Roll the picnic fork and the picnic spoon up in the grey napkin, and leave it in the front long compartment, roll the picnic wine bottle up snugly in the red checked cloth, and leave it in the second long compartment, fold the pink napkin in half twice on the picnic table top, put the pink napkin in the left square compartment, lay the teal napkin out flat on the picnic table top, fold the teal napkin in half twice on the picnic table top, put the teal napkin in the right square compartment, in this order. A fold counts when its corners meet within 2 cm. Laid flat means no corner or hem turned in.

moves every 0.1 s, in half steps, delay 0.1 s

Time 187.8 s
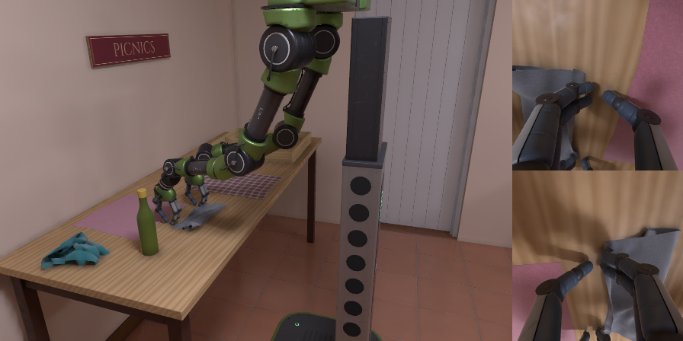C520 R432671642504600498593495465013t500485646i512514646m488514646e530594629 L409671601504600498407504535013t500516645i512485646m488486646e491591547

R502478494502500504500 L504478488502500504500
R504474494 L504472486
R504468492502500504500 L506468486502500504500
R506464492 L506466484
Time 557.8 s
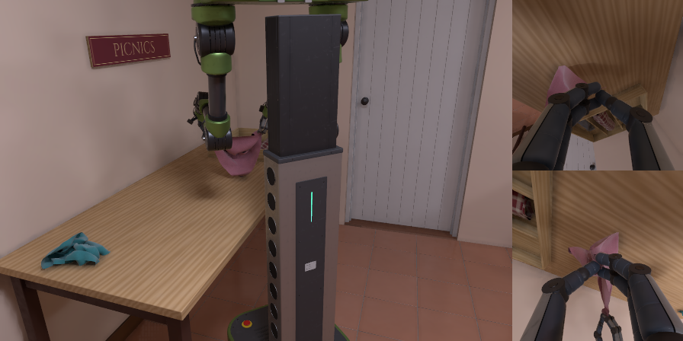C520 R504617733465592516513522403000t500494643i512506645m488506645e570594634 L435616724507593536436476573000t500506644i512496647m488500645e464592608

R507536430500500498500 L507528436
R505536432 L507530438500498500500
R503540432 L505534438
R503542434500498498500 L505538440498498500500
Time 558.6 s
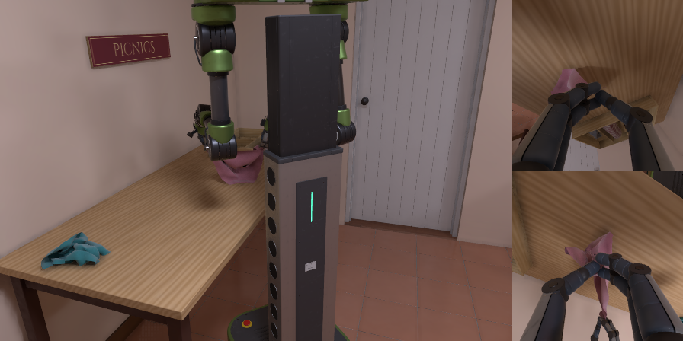C520 R506631711467593516514522403000t500494643i512506645m488506645e583591619 L437628704507593535436477573000t500506644i512496647m488500645e469594588

R503552448 L505540454498498502500
R503554448498500496500 L505540456
R503554452 L504542458498498502500
R505558454500498496500 L504542460498498502500
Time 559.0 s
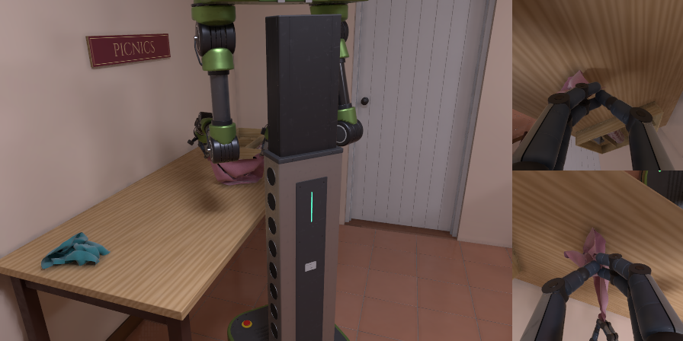C520 R506640703468594515514521403000t500494643i512506645m488506645e588590617 L438635696505594535435477572000t500506644i512496647m488500645e471593581

R505560456500498496500 L504542462
R505562456498498496500 L506542462496498500500
R504558460498500496500 L506538468
R502552466 L504536474498496500500
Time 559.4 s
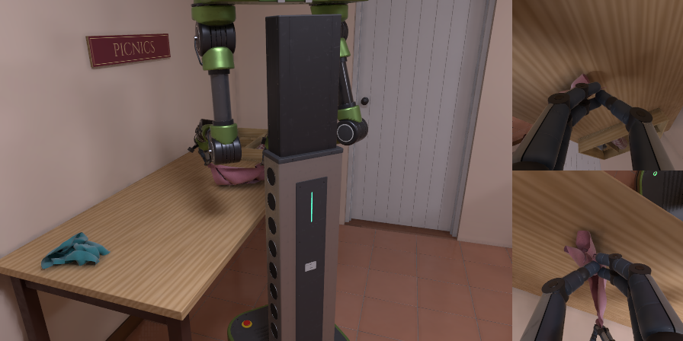C520 R507650696470594514515520403000t500494643i512506645m488506645e592589616 L438643690505594533434478572000t500506644i512496647m488500645e473593576

R500542476 L504528480
R502530482500500498500 L502522486
R500516490
R502508494
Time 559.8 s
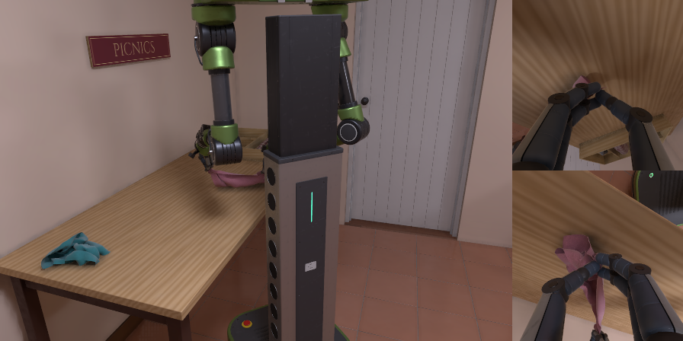C520 R507657692472595514515519403000t500494643i512506645m488506645e594589617 L439647687504594533433478571000t500506644i512496647m488500645e473592574

hold
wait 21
Rt500509496m500493497
Rt500498499i500502499m500503499 L500498498498500502500
Rt500480503i500520502m500520502
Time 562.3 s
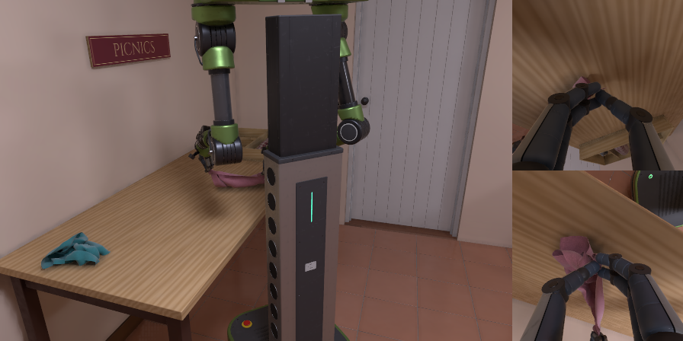C520 R507657692472595514516519403000t500494643i512506645m488506645e594589617 L439648687504594533433478571000t500506644i512496647m488500645e473592574

Rt500470503i500525502m500526502 L500498500
Rt500472502i500529501m500524502 L502496500
R502498496t500482500m500518500 L502494502
R504496496 L502492502
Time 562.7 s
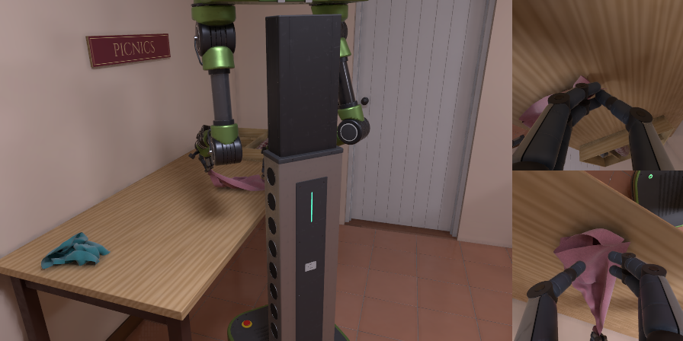C520 R507657692472595514516519403047t500467646i512531647m488530647e594589617 L439648687503595532433478571000t500506644i512496647m488500645e473592574

R504496496 L502490504500500502500
R506494496 L502488504
R508494496498500500500t500499500 L502486504498500502500
R512490500496500504500 L502480508498500504500
